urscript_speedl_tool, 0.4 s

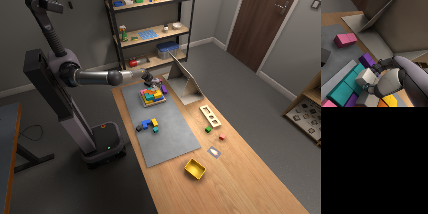R -53 922 1006, 0 100 -2, 93 1 36, 24, tips 14 20 104, 21 57 105, 6 57 105, -8 36 47. Base. Camera 1820, -1 76 65, 100 1 0

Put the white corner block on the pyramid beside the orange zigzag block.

speedl(in_tool([0.001, 0.000, 0.001, 0.00, 0.00, 0.00]), a=5)
rq_move(152)
set_thumb([-0.004, -0.048, 0.011])
set_index([0.003, 0.031, 0.005])
set_middle([0.001, 0.029, 0.007])
set_ring([0.000, 0.000, 0.000])
set_base([0.000, 0.000, 0.000])
